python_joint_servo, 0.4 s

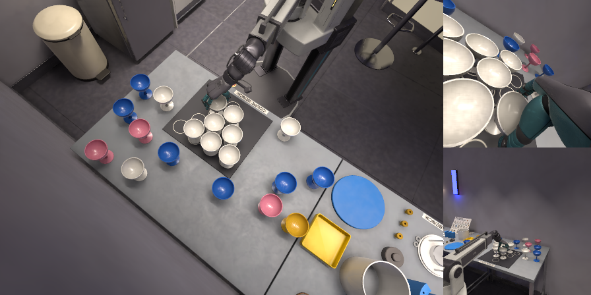R joints -30 94 78 -25 -66 42, 643 272 103, -1 -3 -100, 99 -14 -1, 86, tips 14 -5 122, 24 96 121, 6 95 123, -8 29 65, -17 31 57. Torso joints 630. Base. Camera 940 718 981, -22 -27 -94, -85 52 5
arm.servo_j([-0.519, 1.633, 0.078, -0.429, -1.150, 0.726])
arm.gripper.move(0.086)
arm.move_thumb(0.014, -0.005, 0.122)
arm.move_index(0.024, 0.096, 0.121)
arm.move_middle(0.006, 0.095, 0.123)
arm.move_ring(-0.008, 0.029, 0.065)
arm.move_little(-0.017, 0.031, 0.057)
torso.move(0.630)
base.move(0.000, 0.000, 0.000)

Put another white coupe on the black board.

arm.servo_j([-0.517, 1.638, 0.078, -0.427, -1.154, 0.722])
arm.gripper.move(0.093)
arm.move_thumb(0.014, -0.010, 0.122)
arm.move_index(0.024, 0.103, 0.119)
arm.move_middle(0.006, 0.103, 0.123)
arm.move_ring(-0.008, 0.030, 0.075)
arm.move_little(-0.018, 0.031, 0.063)
